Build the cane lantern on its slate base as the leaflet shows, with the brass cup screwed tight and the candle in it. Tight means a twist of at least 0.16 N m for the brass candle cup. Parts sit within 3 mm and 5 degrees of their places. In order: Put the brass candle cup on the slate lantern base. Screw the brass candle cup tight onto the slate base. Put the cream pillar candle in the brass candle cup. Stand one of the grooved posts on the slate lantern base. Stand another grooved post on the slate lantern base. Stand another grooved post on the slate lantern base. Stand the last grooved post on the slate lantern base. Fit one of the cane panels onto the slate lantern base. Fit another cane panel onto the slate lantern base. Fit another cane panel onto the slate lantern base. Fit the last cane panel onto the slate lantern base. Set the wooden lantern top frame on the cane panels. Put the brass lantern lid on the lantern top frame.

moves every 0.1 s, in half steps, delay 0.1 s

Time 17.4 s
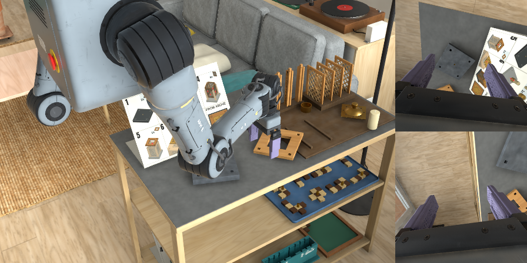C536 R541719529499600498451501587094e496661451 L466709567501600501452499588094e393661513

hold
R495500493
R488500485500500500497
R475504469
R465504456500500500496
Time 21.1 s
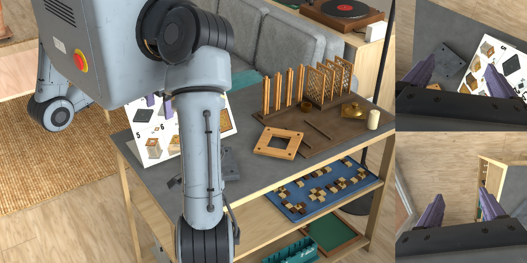C536 R498723468500600498436501577066e496650378 L459709570501600502438499578094e397661505

B522489561
B523488565
B525488569
B526487572
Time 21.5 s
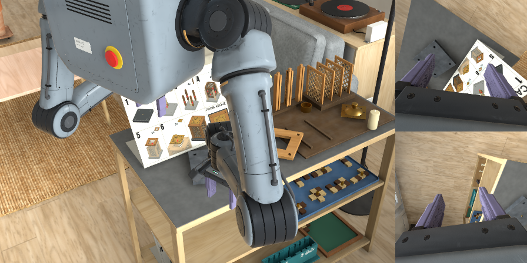C536 R509723480500600498422501563066e523650391 L451709573500600502424499565094e402661497

B528487576
B529486578
B529486580
B529486581
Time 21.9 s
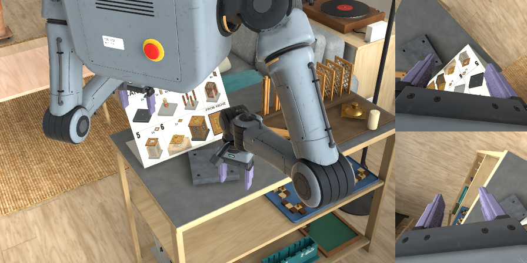C536 R519723497500600499410501543066e553650414 L440709574500600502411499545094e411661489

B530486582
B530486583
B530485582
B530485581
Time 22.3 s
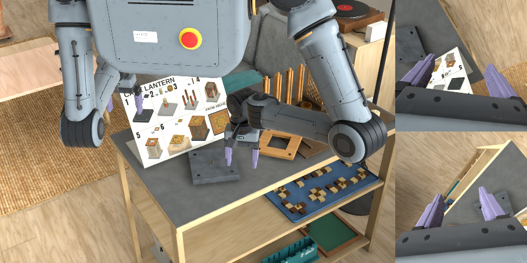C536 R524723518501600499402501519066e578650446 L429709572500600502402499520094e422661483

B529486579
B528487578
B527487575
B526487572
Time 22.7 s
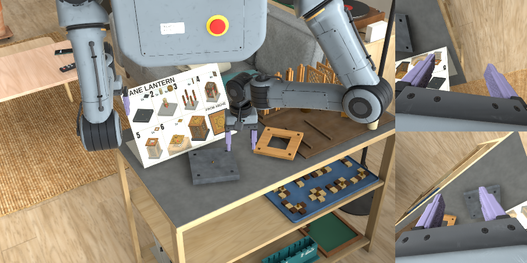C536 R524723538501600499400501494066e595650483 L419709568499600502400499496094e434661479

B525488569
B524488565
B522489560
B520490555
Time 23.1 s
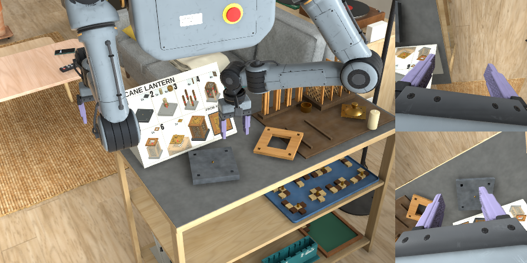C536 R521723556501600499404501473066e601650517 L411709563499600501403499475094e445661479

B518491550
B516492544
B514493538
B511494532
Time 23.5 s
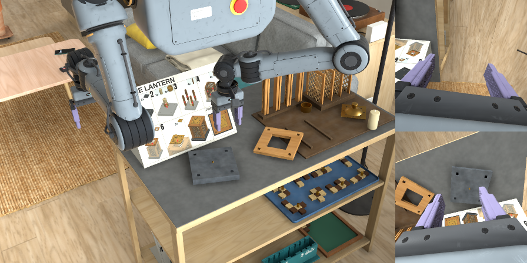C536 R516723567501600499409501459066e601650542 L406709558499600501408499461094e453661480

B509495526
B507496520
B504497513
B502499506
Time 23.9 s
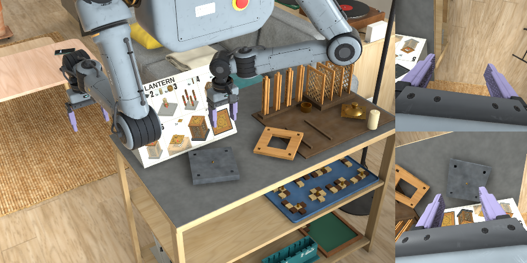C536 R513723573501600499412501453066e599650555 L404709555499600501411499454094e457661481

hold
hold
hold
hold
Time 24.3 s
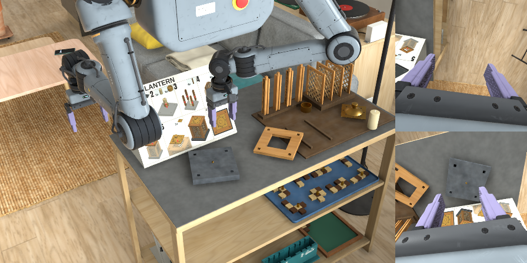C536 R513723573501600499412501452066e599650557 L404709555499600501411499454094e457661481

E492500
E473499
E447498
E418497
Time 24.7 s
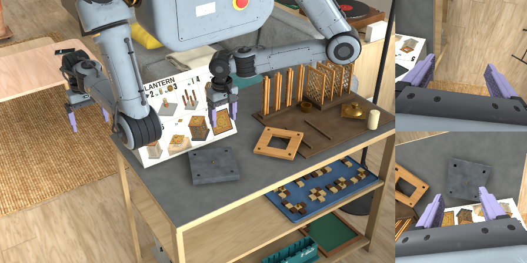C536 R513723573501600499412501452066e599650557 L404709555499600501411499454094e457661481

E391496
E368495
E350495
E339494
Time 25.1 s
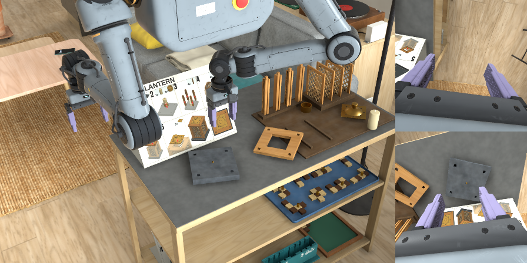C536 R513723573501600499412501452066e599650557 L404709555499600501411499454094e457661481

E335494
E338494
E348495
E364495
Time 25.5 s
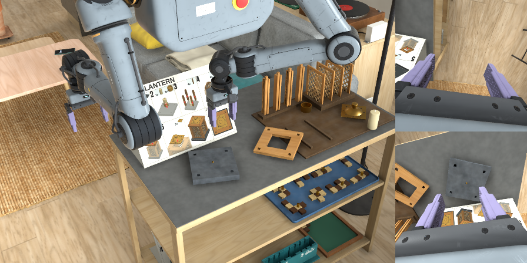C536 R513723573501600499412501452066e599650557 L404709555499600501411499454094e457661481

E386496
E412497
E443498
hold
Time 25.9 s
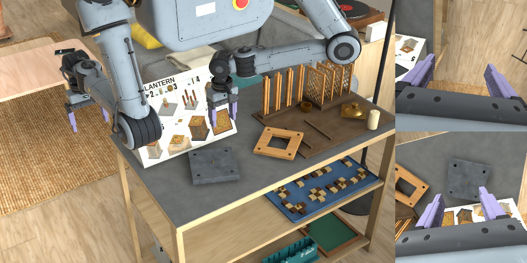C536 R513723573501600499412501452066e599650557 L404709555499600501411499454094e457661481

hold
hold
hold
hold
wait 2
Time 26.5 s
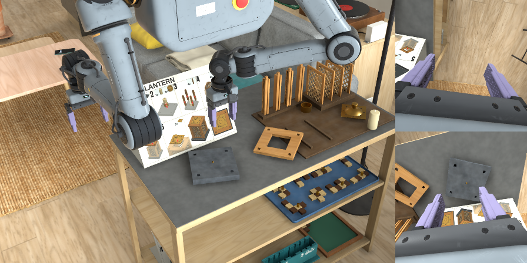C536 R513723573501600499412501452066e599650557 L404709555499600501411499454094e457661481

R500504500 L500504500
R500514500e500514500 L500514500e500514500
R500526500e500530500 L500528500e500530500
R500538500e500540500 L500538500e500540500
R500548500e499542498 L500548500e500540500
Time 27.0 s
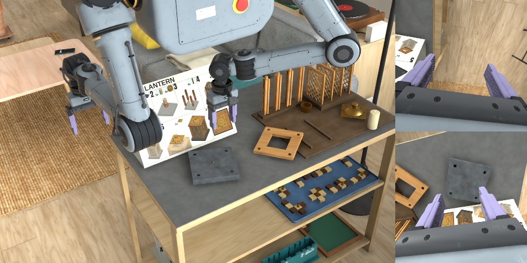C536 R513726573501600499412501452066e599653557 L404712555499600501411499454094e457665481

R500552500e497542500 L500552500e502540499
R500546500e500540500 L500546500e502540499
R500540500e500540500 L500540500e500540500
R500538500e500540500 L500538500e500540500
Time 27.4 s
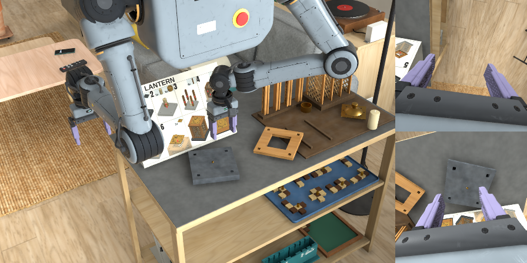C536 R513737573501600499412501452066e599662556 L404723555499600501411499454094e457674481

R499536498e500540500 L500536500e500540500
R500538500e501540502 L500538500e500540500
R501542502e500540500 L500540500e500540500
R501540502e500540500 L500540500e500540500
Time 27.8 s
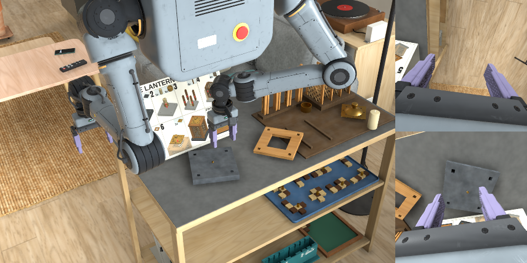C536 R512746573501600499412501452066e599671557 L404732555499600501411499454094e457682481

R499536498e500540500 L500536500e500540500
R500528500e504538502 L500528500e500540500
R500514500 L500516500
L500504500
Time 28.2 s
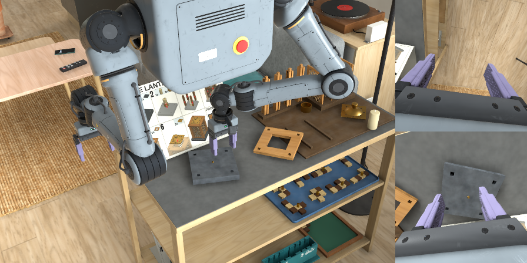C536 R512754573501600499412501452066e599680557 L404739555499600501411499454094e457691481

hold
hold
hold
R509502508503502500500
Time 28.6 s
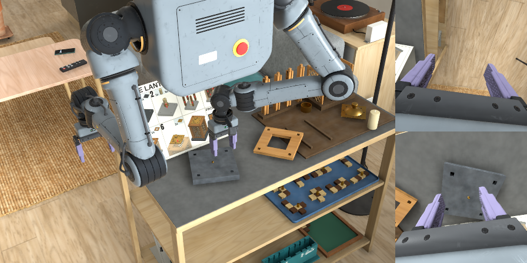C536 R513754573501600499412501452066e599681557 L404740555499600501411499454094e457692481

R520502520503504500500
R534502534506506501500
R543504540508508501503
R556504553511510501500
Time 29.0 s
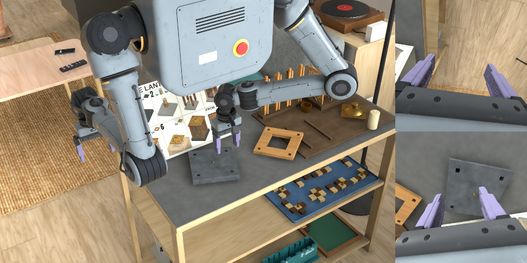C536 R517754577501600502411502455066e602678555 L404740555499600501411499454094e457692481

R564504557512510503500
R565502556512510503496
R563502560512512503494
R565502561512512503500
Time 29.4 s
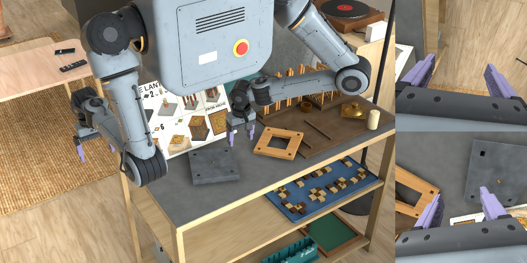C536 R530755589500599510408504462069e608671548 L404740555499600501411499454094e457692481

R566504560511512501504
R566504560513512500500
R565504561514512502500
R565502561512512503500
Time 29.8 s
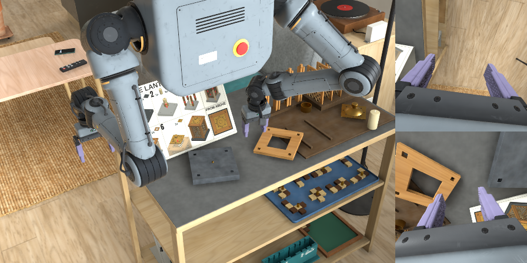C536 R544756602499598519404505471063e609666539 L404740555499600501411499454094e457692481

R566502560512510503500
R566502560512510503503
R567502562513512500500
R566502560513512500500e513496510
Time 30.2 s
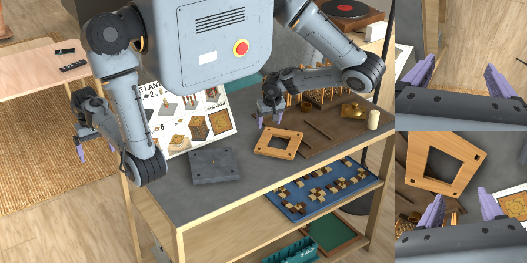C536 R559756615499596529402505480063e611663538 L404740555499600501411499454094e457692481

R566502560512512503500
R568502559512512503495
R565502558511512501494
R562502558511512501500
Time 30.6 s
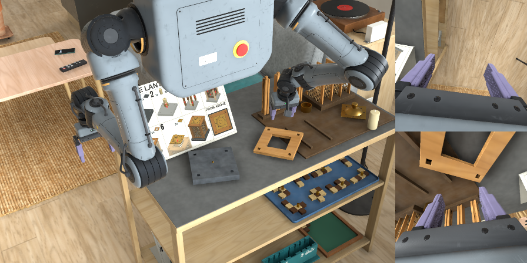C536 R574757629501593538401505489066e613663540 L404740555499600501411499454094e457693481

R563502560514510502500e503500518
R565502558514510502500
R565500558511512501500
R565500558511512501500
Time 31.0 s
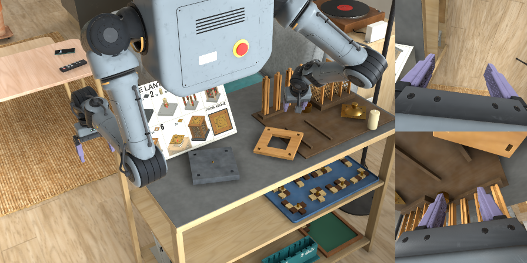C536 R590758643503588547400504499060e614664545 L404740555499600501411499454094e457692481

R564500557512512503500
R557500552511510501503
R547502542508508501500
R533500530506506501500
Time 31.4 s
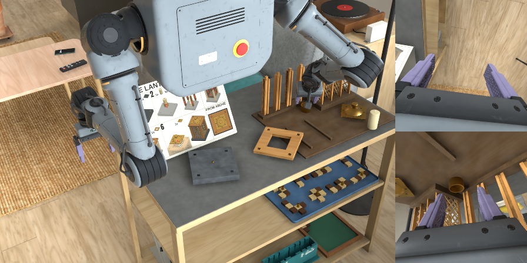C536 R602758654505584553400502507060e613666549 L404740555499600501411499454094e457692481

R521500517504504499500
R509500505503502500495
hold
hold
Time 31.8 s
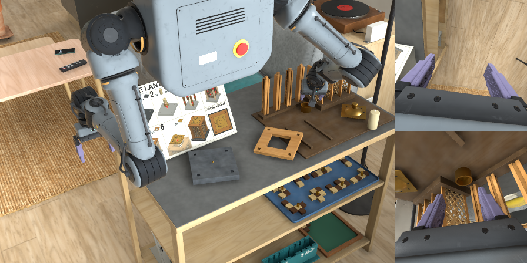C536 R607758658507583556401501510063e613667551 L404740555499600501411499454094e457692481

R500500500500500500505
hold
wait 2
R500502503
R499506506e505500509
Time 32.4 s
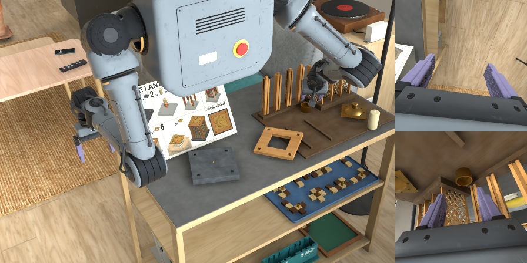C536 R607758658506583556401501511058e613667551 L404740555499600501411499454094e457692481

R499508506
R501508504
R499510506
R499510506
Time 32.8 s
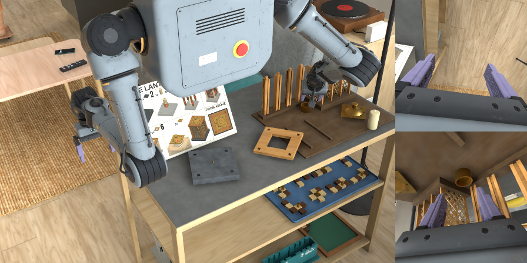C536 R607759659507583556401501511058e613668553 L404740555499600501411499454094e457693481

R500508507
R500510507
R499510508
R498508507
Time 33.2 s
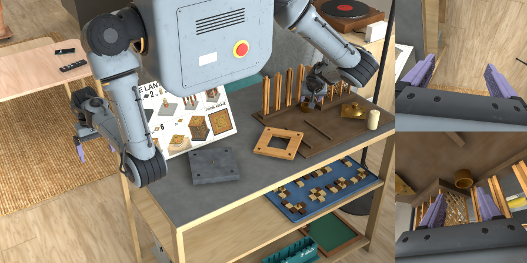C536 R608762661507583556401501511058e612669555 L404740555499600501411499454094e457693481

R501508504
R502508506
R500508507
R499510508
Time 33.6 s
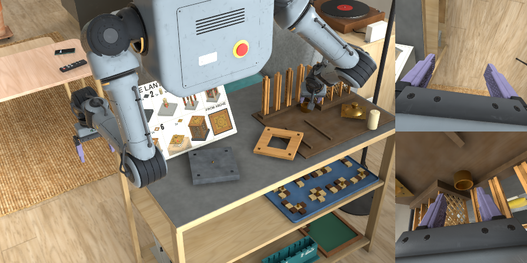C536 R607764662506583556401501510058e611670557 L404740555499600501411499454094e457693481

R500510507
R500508507
R500508507
R499510506
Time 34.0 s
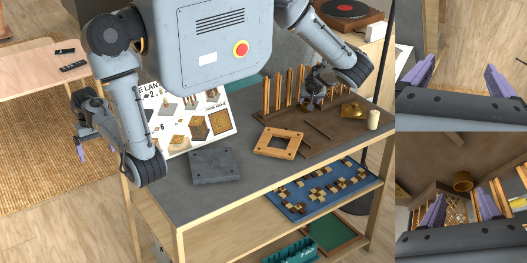C536 R607766664506583556401501511058e610672559 L404740555499600501411499454094e457693481

R499510506
R499510506
R500508507
R500508507
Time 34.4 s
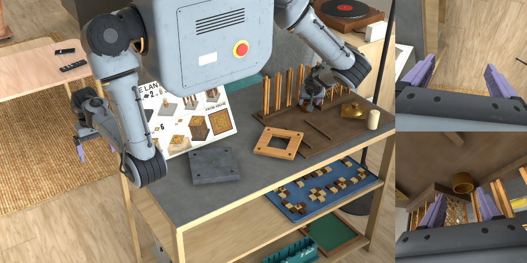C536 R607768665506583556401501511058e609673561 L404740555499600501411499454094e457693481

R502510506
R499510506
R499508506
R499508506
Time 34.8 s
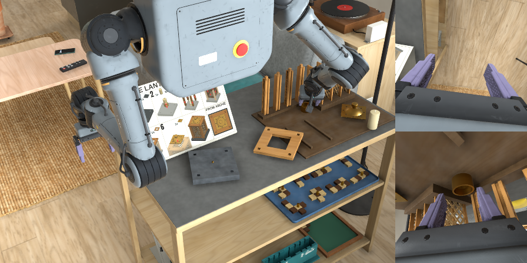C536 R607770667506583556401501511058e608674563 L404740555499600501411499454094e457693481

R500508507
R500510507
R500510507
R499508506
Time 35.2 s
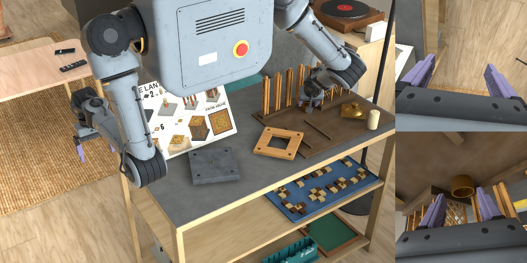C536 R607772668506583556401501510058e607675565 L404740555499600501411499454094e457693481

R499508506
R499510506
R500510507
R500510507
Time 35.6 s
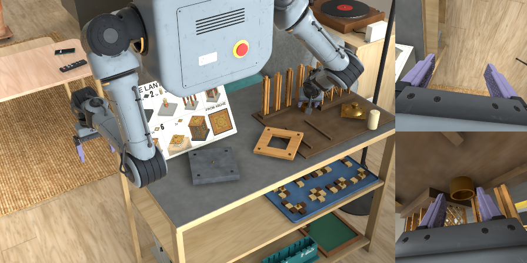C536 R607774670506583556401501511058e605677567 L404740555499600501411499454094e457693481

R499508506
R499508506
R500510507
R500510507
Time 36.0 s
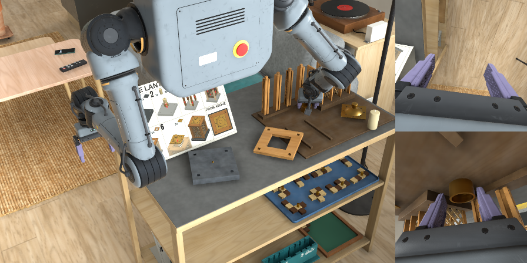C536 R607776671506583556401501511058e604678569 L404740555499600501411499454094e457693481

R501510504
R499506506
R501504504
R501502502
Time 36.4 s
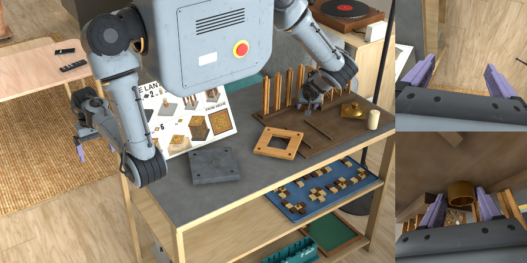C536 R607778672506583556401501511058e603679571 L404740555499600501411499454094e457693481

hold
hold
R500500500500500500494
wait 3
R500500500500500500494
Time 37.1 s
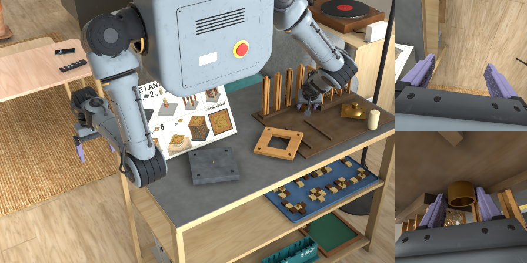C536 R607778673506583556401501510052e603679571 L404740555499600501411499454094e457693481

hold
R500500500500500500494
hold
hold
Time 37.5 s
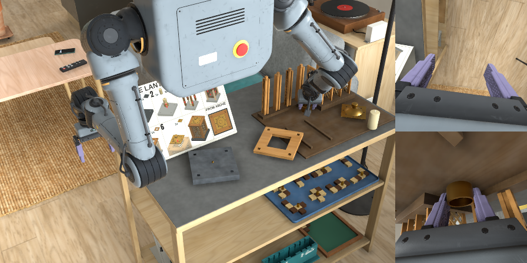C536 R607778673506583556401501510045e603679571 L404740555499600501411499454094e457693481

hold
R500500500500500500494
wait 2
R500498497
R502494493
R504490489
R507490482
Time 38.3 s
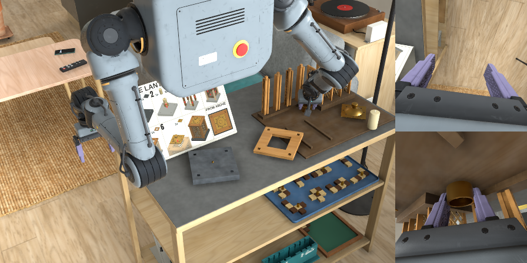C536 R608777671507583556401501510045e604678569 L404740555499600501411499454094e457693481

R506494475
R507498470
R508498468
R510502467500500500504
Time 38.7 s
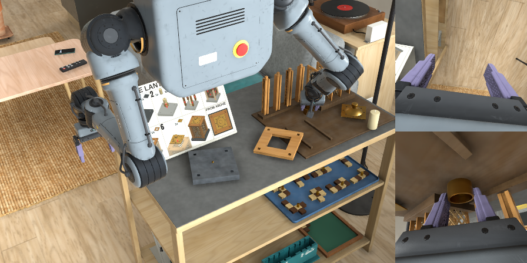C536 R609776665507583556401501511047e606676564 L404740555499600501411499454094e457693481

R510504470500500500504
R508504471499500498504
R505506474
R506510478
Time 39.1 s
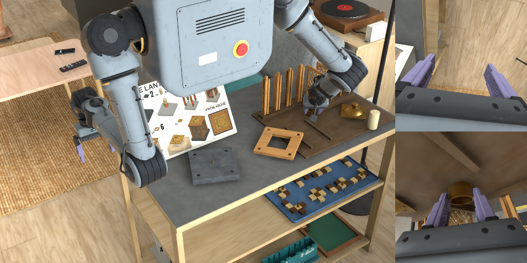C536 R611776660507582556401501510045e607675560 L404740555499600501411499454094e457693481

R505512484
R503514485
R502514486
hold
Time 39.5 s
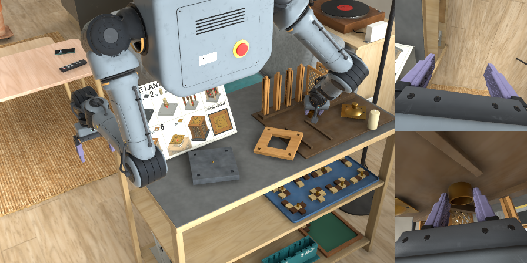C536 R611777659506582557401501510045e607675558 L404740555499600501411499454094e457693481

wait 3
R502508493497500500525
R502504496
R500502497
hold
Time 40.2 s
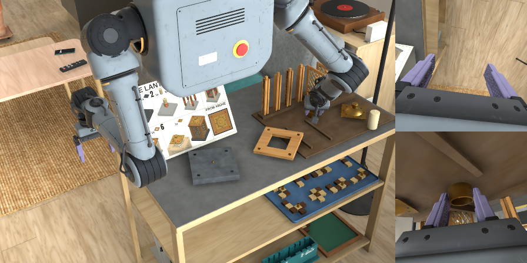C536 R611777658506582557401501510045e607675558 L404740555499600501411499454094e457693481

R502502499497500500500
hold
hold
hold
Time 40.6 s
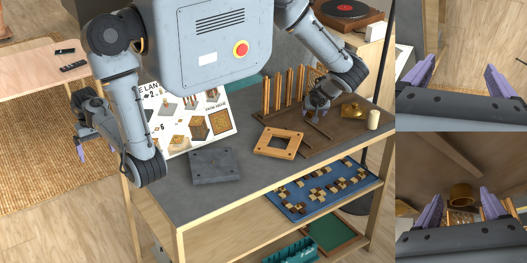C536 R612777658507583556401501510070e607675558 L404740555499600501411499454094e457693481

hold
R498500501498504501500
R500500503497508502500e500498507
R501502502494512505500
R503502500492516506500
